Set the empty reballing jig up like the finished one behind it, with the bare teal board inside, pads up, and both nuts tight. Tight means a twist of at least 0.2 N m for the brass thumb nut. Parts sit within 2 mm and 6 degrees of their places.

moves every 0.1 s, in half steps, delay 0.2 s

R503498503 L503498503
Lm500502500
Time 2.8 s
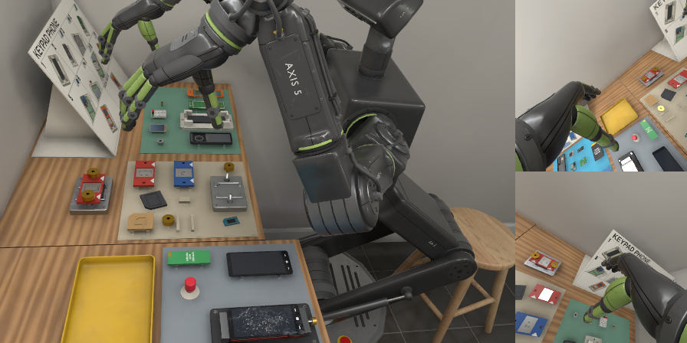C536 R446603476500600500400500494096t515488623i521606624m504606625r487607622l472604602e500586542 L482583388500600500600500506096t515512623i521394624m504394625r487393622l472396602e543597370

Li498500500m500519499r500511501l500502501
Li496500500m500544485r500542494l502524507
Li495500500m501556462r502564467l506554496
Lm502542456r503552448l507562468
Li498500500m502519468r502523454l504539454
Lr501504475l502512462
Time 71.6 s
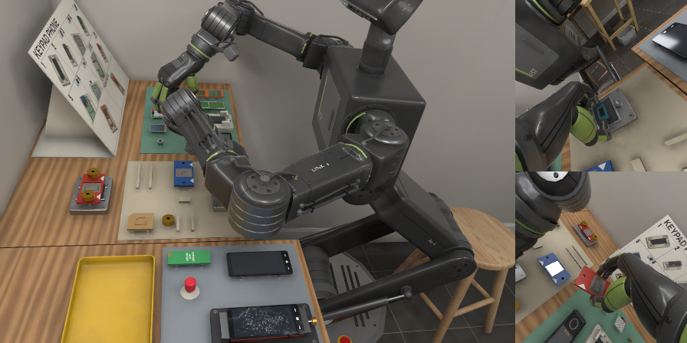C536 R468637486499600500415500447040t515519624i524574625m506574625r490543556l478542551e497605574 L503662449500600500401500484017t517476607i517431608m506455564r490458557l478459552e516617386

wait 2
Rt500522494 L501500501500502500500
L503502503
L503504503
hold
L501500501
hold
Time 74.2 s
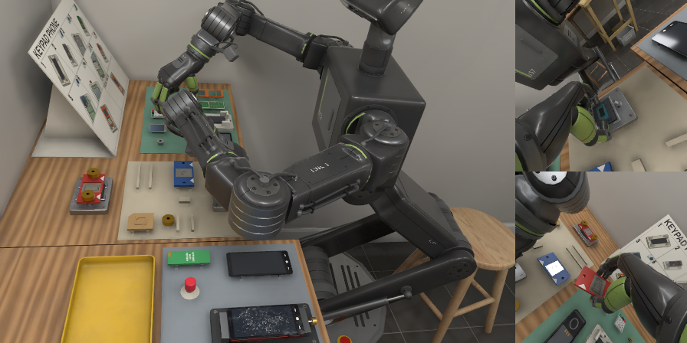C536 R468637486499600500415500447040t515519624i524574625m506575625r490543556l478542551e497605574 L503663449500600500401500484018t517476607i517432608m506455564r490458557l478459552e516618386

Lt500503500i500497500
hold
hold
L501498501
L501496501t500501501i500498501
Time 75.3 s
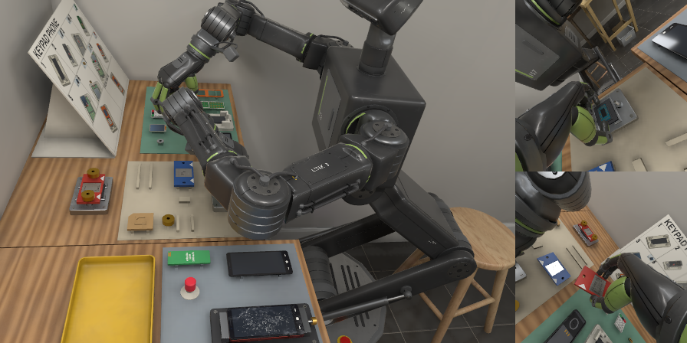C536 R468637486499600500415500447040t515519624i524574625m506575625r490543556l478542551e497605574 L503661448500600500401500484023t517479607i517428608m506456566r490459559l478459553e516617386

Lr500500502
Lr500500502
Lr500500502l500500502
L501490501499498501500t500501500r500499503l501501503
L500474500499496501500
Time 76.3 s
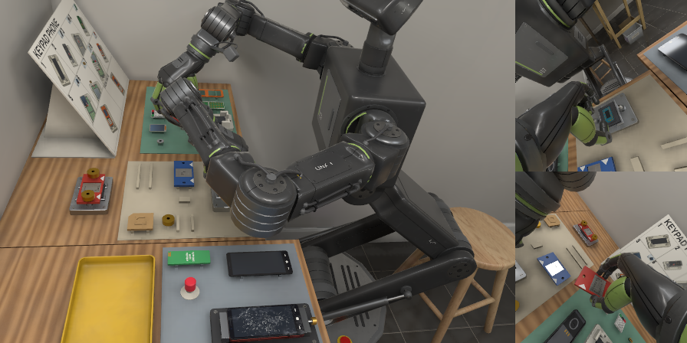C536 R468637486499600500415500447040t515519624i524574625m506575625r490543556l478542551e497605574 L502654447500600499403500474023t516479606i516427608m506456574r490460566l479461560e518615385

L485488481500466500500e523490478
L484488480500466500500t500501500
L481490477500466500500
L481492477500466500500
L479492478499466501500
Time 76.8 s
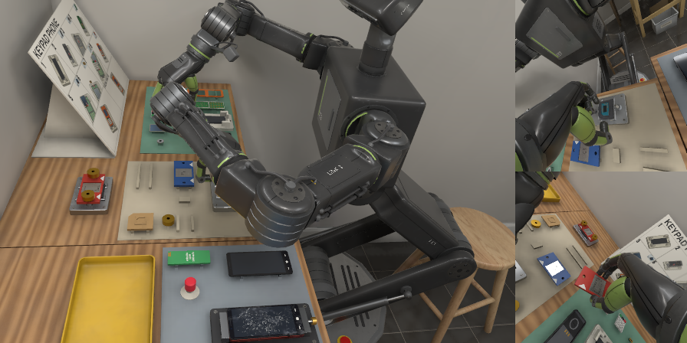C536 R468637486499600500415500447040t515519624i524574625m506575625r490543556l478542551e497605574 L498651442500600500416500445024t516480606i516426608m506456574r490460566l479461560e524613379

L478494477499468501500i500499500
L475496477500468500500
R506498497 L477496478500466500500t500501500
R510500490500504500500 L479496481499466501500
R516504482500508500500 L479498481499466501500e520494486
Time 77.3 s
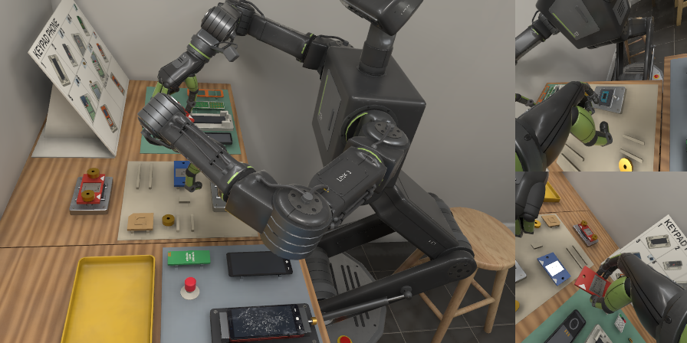C536 R468637486499600500415500447040t515519624i524574625m506575625r490543556l478542551e497605574 L491650435501600500438500422025t516481606i516425608m506456574r490460566l479461560e529614374

R525508471500510500500 L479498481501466501500
R531510463500512500500 L479500481501466501500
R531512460500514500500 L479500481499468501500
R531510460500514500500 L476500481499466501500
R532510461499514499500 L475500482500466500500
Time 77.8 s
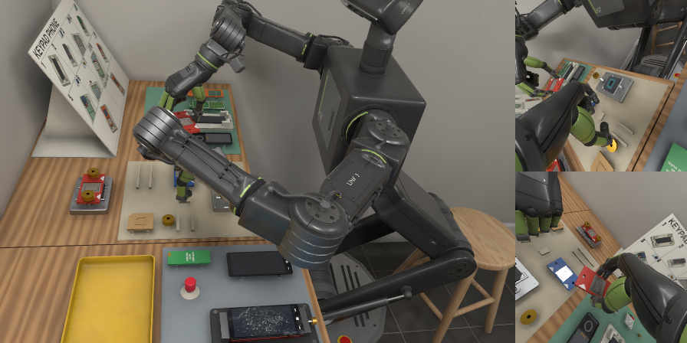C536 R474639478500600500411500455040t515519624i524574625m506575625r490543556l478542551e495604567 L485650429500600500466500406026t517481606i516425608m506456574r490460566l479461560e535613370

R536510463500514500500 L475504482500466500500t500501500i500499499
R541510462500512500500 L475504482499466501500
R544510462500510500500 L476504484500468503500i500499500
R548508463499510501500 L476506487501470501500
R551504463499510501500 L481506488500474500500
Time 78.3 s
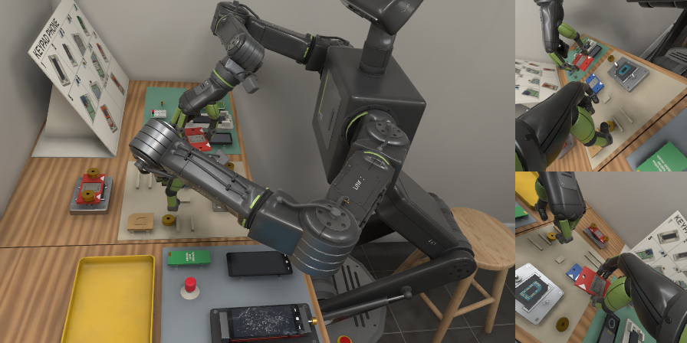C536 R483643467500600500406500466040t515519624i524574625m506575625r490543556l478542551e493602553 L478652424500600499498499400027t517482606i516424607m506456574r490460566l479461560e539614368

R551504463500510500500 L486504491499482501500e506494497
R549506465501510501500 L493502496499490501500
R548506466501510501500e517474440
R541508467500510500500e523462445 L501498501500498500500
R532510470500510500500e523464451
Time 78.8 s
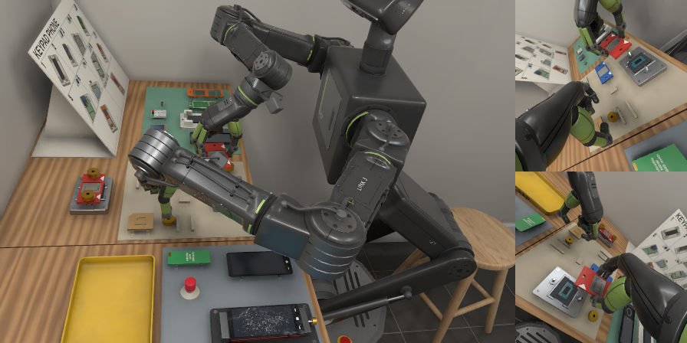C536 R496645456499600500403499476040t515519624i524574625m506575625r490543556l478542551e494600537 L473653421500600499515499401027t517482606i516424608m506456574r490460566l479461560e541614367

R523516475499508501500e518476458
R516524482500504500500
R509526489500502500500
R506526495
R504518499
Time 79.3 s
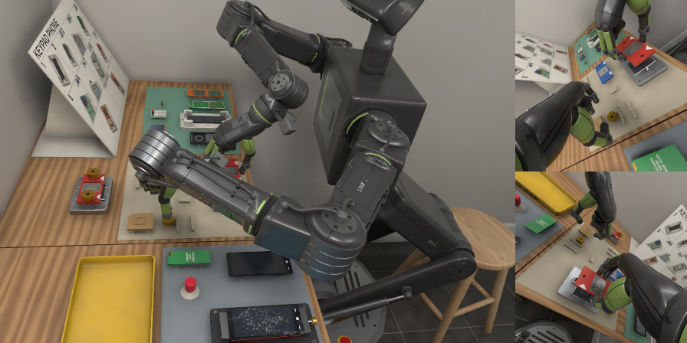C536 R503650449499600501402499482040t515519624i524574625m506575625r490543556l478542551e499593525 L474653421500600500516500401027t517482606i516424608m506456574r490460566l479461560e541614367

hold
hold
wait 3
R501500501
R500502500500502500500
R500504500
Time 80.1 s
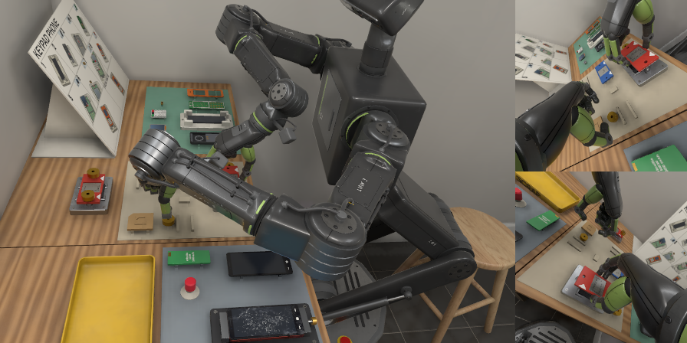C536 R503654448499600501402499483040t515519624i524574625m506575625r490543556l478542551e499595523 L473653421500600500516500401027t517482606i516424608m506456574r490460566l479461560e541614367

R501504501
R501506501
R501506501
R501506501
R503504503
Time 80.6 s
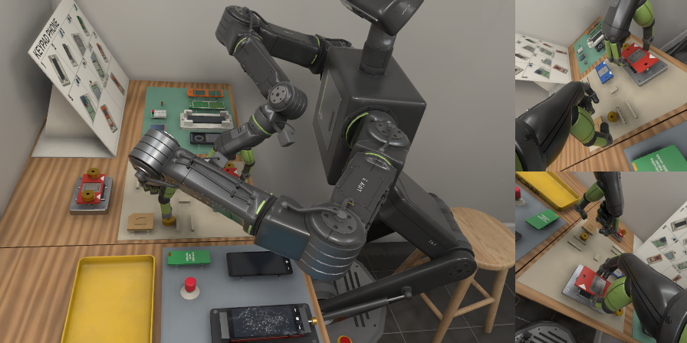C536 R503655448499600501401499483040t515519624i524574625m506575625r490543556l478542551e499596522 L473653421500600500516500401027t517482606i516424608m506456574r490460566l479461560e541614367

hold
hold
R500498503
hold
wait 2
R501500501
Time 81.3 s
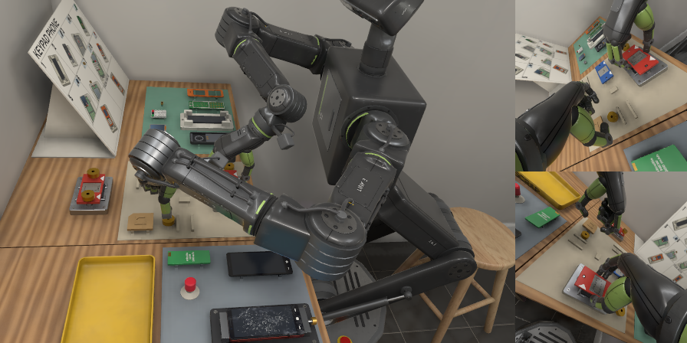C536 R503657448499600501401499483040t515519624i524574625m506575625r490543556l478542551e499596522 L473653421500600500516500401027t517482606i516424608m506456574r490460566l479461560e541614367

R501502501
R501504501
R501504501
R501502501
R501502501
hold
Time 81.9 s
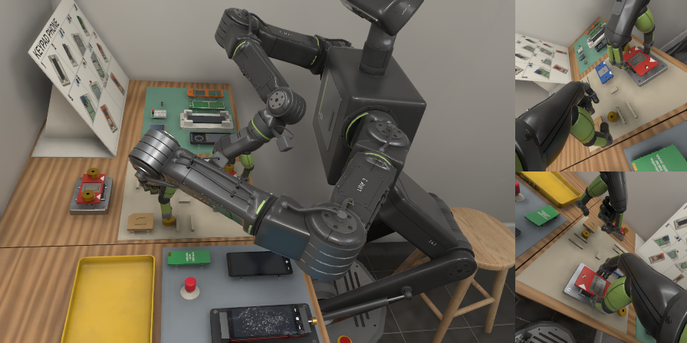C536 R503658448499600501401499484040t515519624i524574625m506575625r490543556l478542551e499597522 L473653421500600500516500401027t517482606i516424608m506456574r490460566l479461560e541614367

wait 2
Rt501511498i500494499m500494498
Rt500499500i500499500m500499500
Rt500498500i500502500m500502500
Rt500497500i500505500m500505500
Rt500494500i500509500m500509500r500499502l500499501
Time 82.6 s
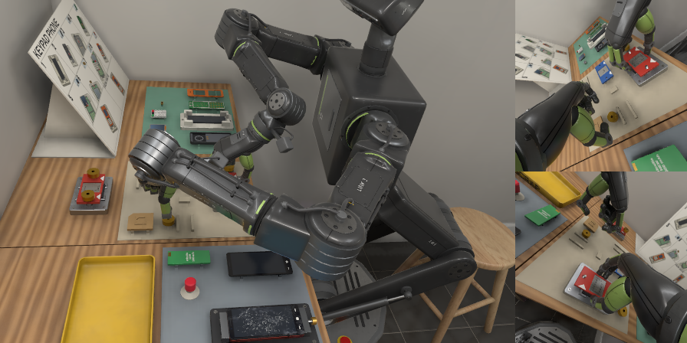C536 R503659448499600501401499484041t515518624i524574625m506575625r490543556l478542551e499597522 L473653421500600500516500401027t517482606i516424608m506456574r490460566l479461560e541614367

Rt500493500i500507500m500507500r500499504l501497503
Rt500496500i500504500m500504500l500498504
Rr500499506l501498506
R501496501
R501492501r500499505l501500504
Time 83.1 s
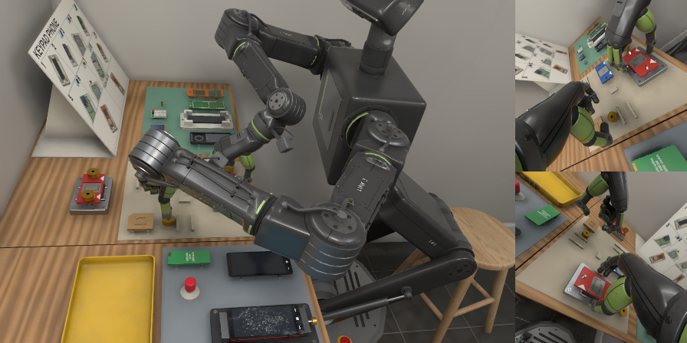C536 R503659448499600501401499483058t515510624i524583625m506583625r490542559l478540553e499597522 L473653421500600500516500401027t517482606i516424608m506456574r490460566l479461560e541614367

R501486501t500499500i500501500m501501500r500500502l500500502
R501480501r500500502
R501480501l500500501
Rm500501500
hold
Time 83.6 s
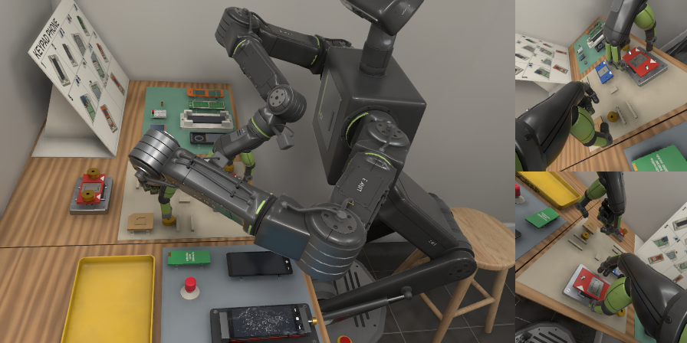C536 R503656448499600501401499483059t515510624i524584625m506584625r490541565l479539559e499596522 L473653421500600500516500401027t517482606i516424608m506456574r490460566l479461560e541614367

hold
R503498503
R503496503i500501500
R498484504
R494470505499498499500t501498500i500501500m500501500
R490456510499496499500i500501500
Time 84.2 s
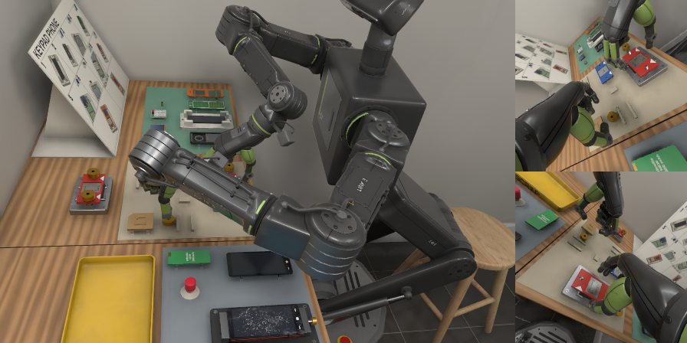C536 R503655448499600501401499483060t514510624i524584625m507585625r490541566l479539560e499595522 L473653421500600500516500401027t517482606i516424608m506456574r490460566l479461560e541614367

R485446517499494499500e503466530
R477444522499494499500e509454538
R470448526500492500500
R461454534500492500500
R452458542500492500500
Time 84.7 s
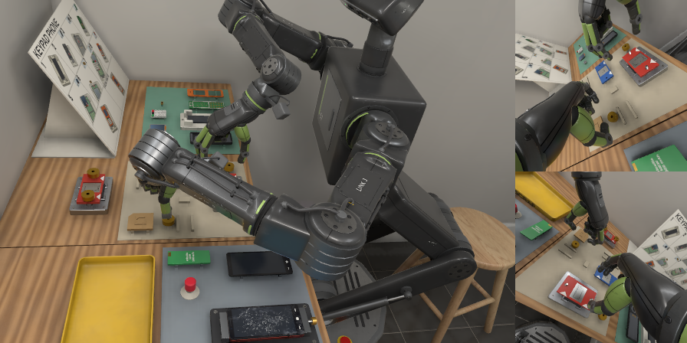C536 R498642452500600500402500479062t515508624i524585625m507585625r490541566l479539560e500588530 L474654421500600500516500401027t517482606i516424608m506456574r490460566l479461560e541614367

R446462548500494500500
R443462551500494500500
R443464551500492500500
R445466549500492500500
R446464545500494500500
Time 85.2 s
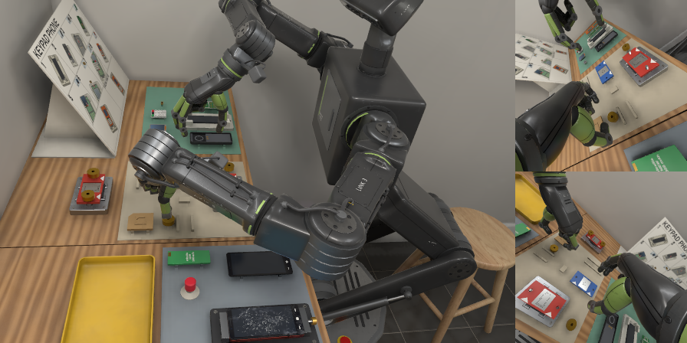C536 R484632463500600500404500472062t515508624i524585625m507585625r490541566l479539560e499586546 L473653421500600500516500401027t517482606i516424608m506456574r490460566l479461560e541614367

R445462544500494500500
R445462541499494501500
R445464538499494501500
R447466537500494500500
R445464538500494500500
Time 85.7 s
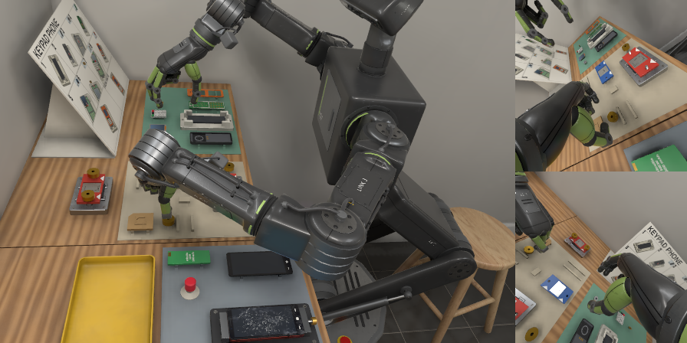C536 R468622475500600500406500466062t515508624i524585625m507585625r490541566l479539560e499587559 L473653421500600500516500401027t517482606i516424608m506456574r490460566l479461560e541614367

R448466538
R454468535500496500500
R465474527501496501500
R478482521500496503500
R491490511
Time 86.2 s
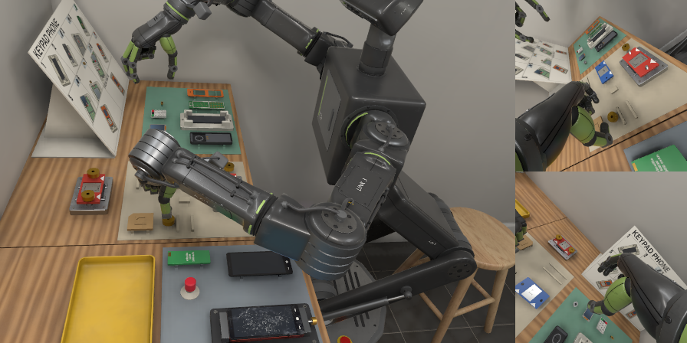C536 R454614484501600500408501461062t515508624i524585625m507585625r490541566l479539560e500587563 L473653421500600500516499401027t517482606i516424608m506456574r490460566l479461560e541614367

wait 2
R501498501
hold
Lt500501501i500499502m500500501
Lt501505508i500493510m499499512
Lt503514515i502482516m498486535
Lt498523516i504477514m499463547
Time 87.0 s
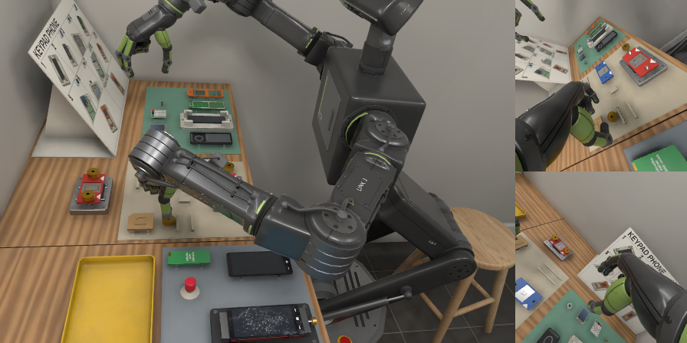C536 R451612486500600500408500460062t515508624i524585625m507585625r490541566l479539560e500587564 L473653421500600500516500401028t517482607i516423608m506456574r490460566l479461560e541614367

Lt498523509i507480506m501442538
Lm502457519
Lt499508498i504496499m501472502
Lt499503499m500488499
hold
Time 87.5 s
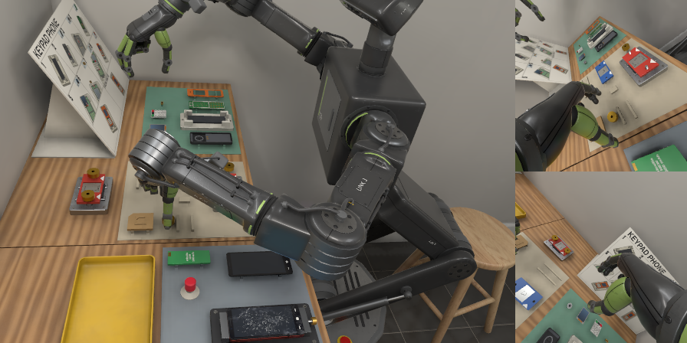C536 R451612486500600500408500460062t515508624i524585625m507585625r490541566l479539560e500587564 L473653421500600500516500401093t516509624i522396625m506406627r490460566l479461560e541614367

hold
hold
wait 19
L501500501500496500500t500495502i500505502m500505500
L501504501500490500500t500489502i500511502m500511500
L504512502500482500500t500484501i500516501m500511500
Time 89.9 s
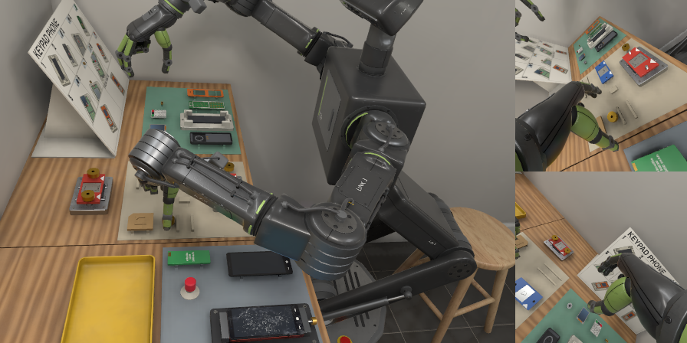C536 R451612486500600500408500460062t515508624i524585625m507585625r490541566l479539560e500587564 L473653421500600500516500401096t515512623i524394624m506394626r490460566l479461560e541614367

L504516502500476500500m500511500
L503518500499476501500t500491499i500509499m500512499
L503520500499480501500t500488500i500511500m500512500
L503522503500488500500t500485500i500512500m500512500
L503522503t500487500i500512500m500512500
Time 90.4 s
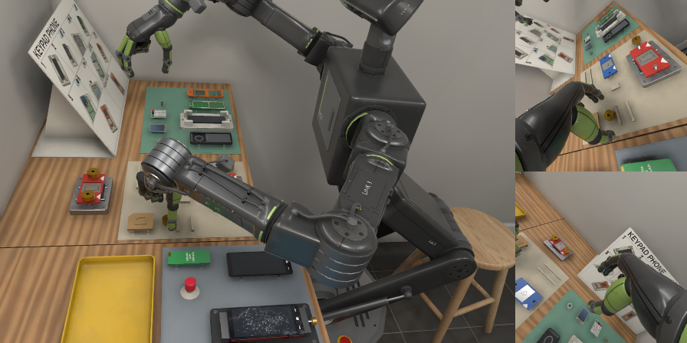C536 R451612486500600500408500460062t515508624i524585625m507585625r490541566l479539560e500587564 L474658420500600499534499406067t515494624i524413625m506412625r490460566l479461560e545616365

L501518501t500499500i500501500m500501500
L503512500t501495499i499503499m500503499r500500498l500500498
L504504502t500502500i500501500m500501500r499500500l500500499
Lt500496500i500504500m500505500r500500499l500500499
Lt500499500r500500501l500500501
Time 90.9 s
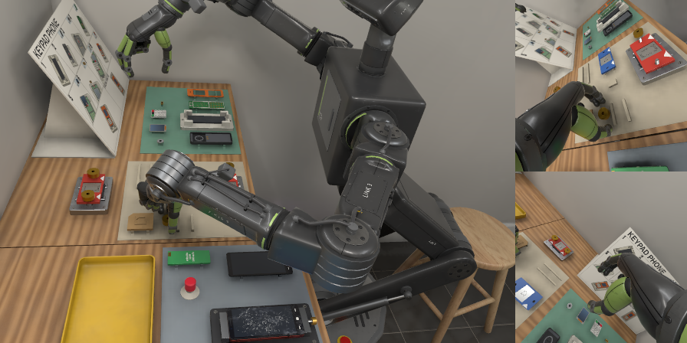C536 R451612486500600500408500460062t515508624i524585625m507585625r490541566l479539560e500587564 L474663420501600499537499407043t515481624i523424625m506422625r490460565l479461559e547617364

Lt500497500i500501500m500501500
Lt500493499i500503499m500503499r500499498l500500498
Lt500499500i500501500m500501500r500499500l501500500
Lt500495500i500503500m500503500r500500498l500500499
Lt500503501i500499501m500500501r500500502l500500502
Ll500500501
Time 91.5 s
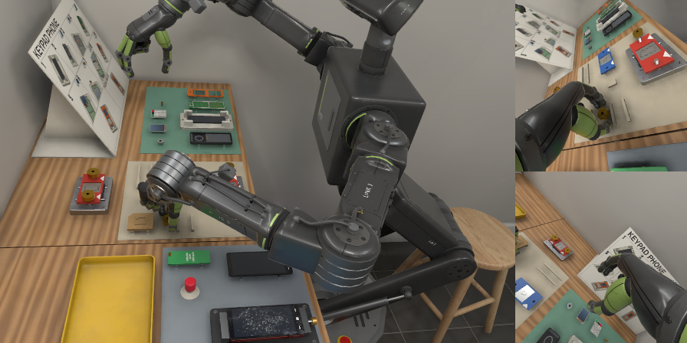C536 R451612486500600500408500460062t515508624i524585625m507585625r490541566l479539560e500587564 L474663421501600499537499407034t515477624i524428625m506427625r490459565l479461559e547617364

L500496503i500498500
Lt500502500
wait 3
Lt500494500i500505500m500505500
hold
Lm500506500
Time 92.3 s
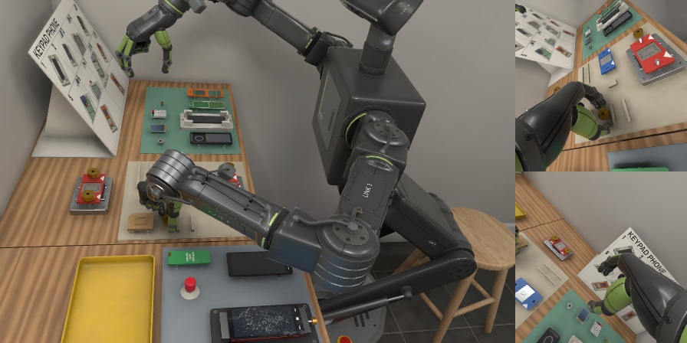C536 R451612486500600500408500460062t515508624i524585625m507585625r490541566l479539560e500587564 L474663421501600499537499407037t515479625i524427625m506427626r490459566l479461560e547617364

Lt500495500i500505500m500506500
Lt500495500i500505500m500506500
Li500505500m500506500
Lt500500499i500505500m500501500
Lt500498499i500501500m500502499
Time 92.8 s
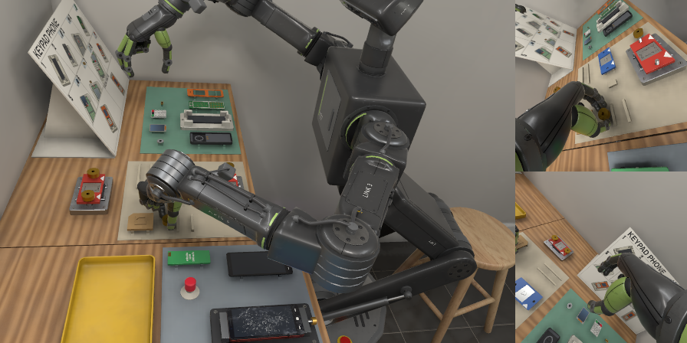C536 R451612486500600500408500460062t515508624i524585625m507585625r490541566l479539560e500587564 L474663421501600499537499407022t515472625i524435625m506435626r490459566l479461560e547617364

Lt500491498i499502499m500504498r500500499l500500499
Lt501484496i499504498m500507497r500500497l500500497
Lt501486496l501500497
Li499506498r500500497
Lt501489497m500507497r500500497l501499497
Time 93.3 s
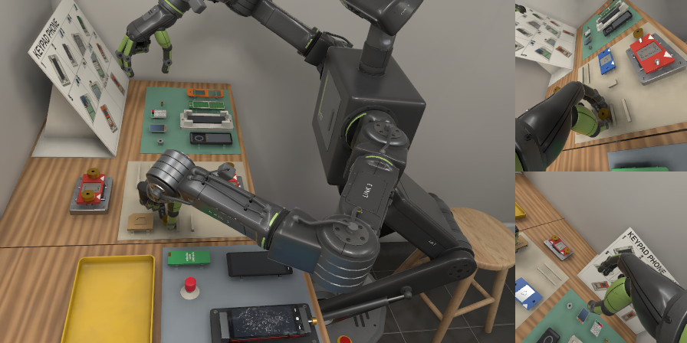C536 R451612486500600500408500460062t515508624i524585625m507585625r490541566l479539560e500587564 L474663421501600499537499407018t515470624i524436625m506437626r490459565l479461559e547617364

hold
Lr500500497
L503492503r500500497l500500498
L503484503
L503474503i499505499r500499497l500500498
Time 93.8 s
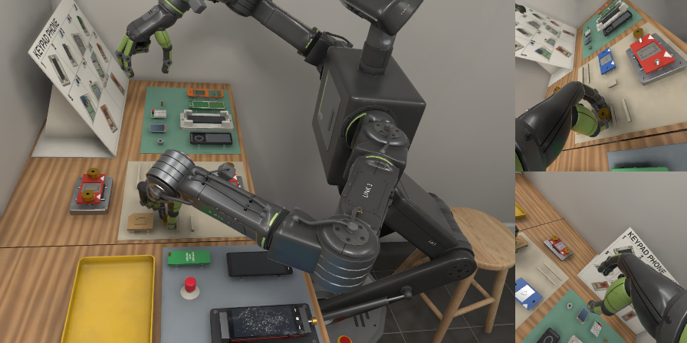C536 R451612486500600500408500460062t515508624i524585625m507585625r490541566l479539560e500587564 L474663421501600499537499407018t516470624i524437625m506437625r490459561l479460554e547617364

L503468503500498500500
L508466506e504484499
L518466510500496500500t500488497r499499499l500499499
L529468519500494500500
L539472527500492500500
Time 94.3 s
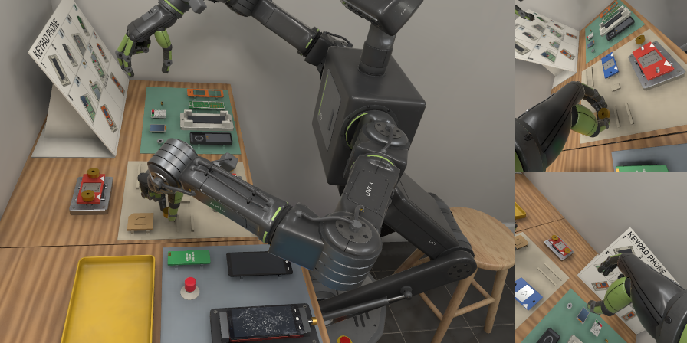C536 R451612486500600500408500460062t515508624i524585625m507585625r490541566l479539560e500587564 L475657421501600500538499408018t516470624i524437625m506437625r491459557l479460552e547615364

L543476528500492500500r500499499l500499499
L546478528500494500500i499506498
L545484527500494500500
L545492524500492500500
L543496522500492500500i499505499
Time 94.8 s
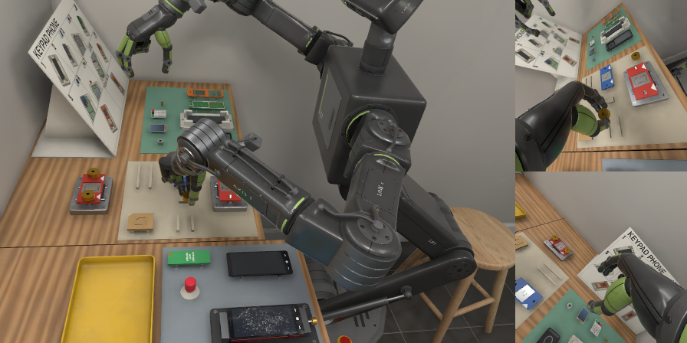C536 R451612486500600500408500460062t515508624i524585625m507585625r490541566l479539560e500587565 L485650427500600499544499410018t515470624i524437625m506437625r490457556l478458551e553613362

L545498524500492500500
L546500525500492500500
L545500527500492500500
L539500524500494500500
L535504519500494500500
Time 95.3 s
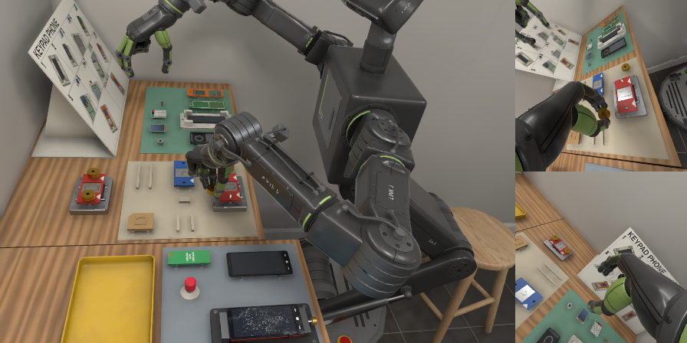C536 R451612486500600500408500460062t515508624i524585625m507585625r490541566l479539560e500587564 L497650434500600499551499414018t515470624i524437625m506437625r490457556l478458551e559614360

L525508515m500506498
L518512510
L511510506
hold
L503498503
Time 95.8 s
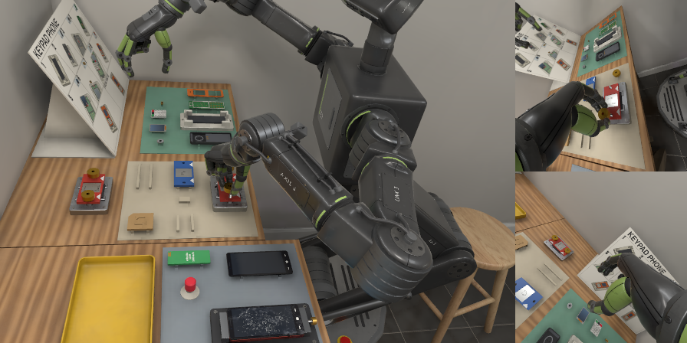C536 R451612486500600500408500460062t515508624i524585625m507585625r490541566l479539560e500587564 L504652438500600499554500416018t515470624i524437625m506437626r490457556l478458551e563615360

hold
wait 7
L500500503
L497502503
L500502503
L501504501
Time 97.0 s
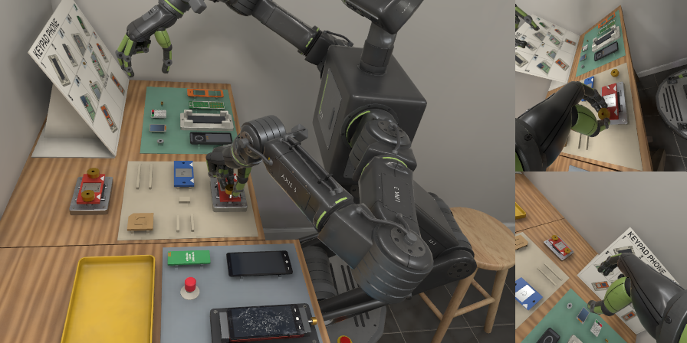C536 R451612486500600500408500460062t515508624i524585625m507585625r490541566l479539560e500587564 L505653438500600499554499416018t515469624i524437625m506437626r490457556l478458551e563615360

L501504501
L501504501
hold
L503504503i499506498
Lt501486496i499507498m500508497
